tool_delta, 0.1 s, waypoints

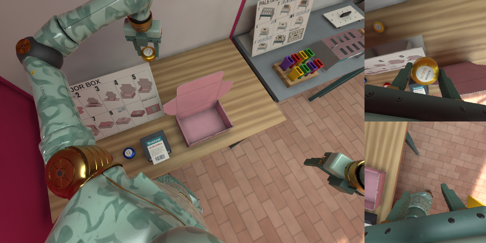R 430 495 40, 13 98 16, 78 0 -62, 66. L -112 478 461, 0 100 6, 100 1 -5, 55. Base. Camera 1636, 3 93 36, 100 -3 0

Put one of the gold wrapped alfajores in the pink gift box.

R500500501500500500500 L471571488499494495497 B500500500
